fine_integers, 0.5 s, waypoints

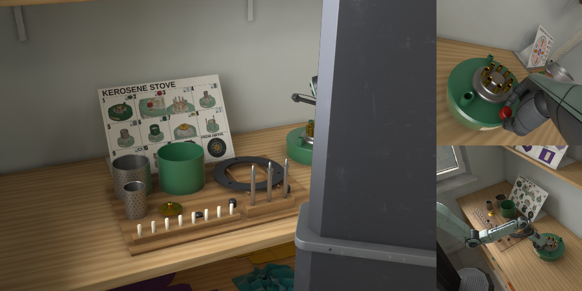R 697 91 81, 0 0 -100, 92 -38 0, 10, tips 14 37 149, 25 77 150, 8 54 84, -14 50 74. Base. Camera -787 89 721, 88 23 -41, 24 -97 -2
69709,9075,8107,-26089,-17436,42,985,1417,3652,14889,2541,7679,15021,824,5416,8361,-1418,5020,7409,0,0,0

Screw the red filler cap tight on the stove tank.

69697,9111,8166,-26093,-17429,42,1702,1893,3163,14858,2065,8109,14989,822,5411,8367,-1417,5017,7331,21,0,6
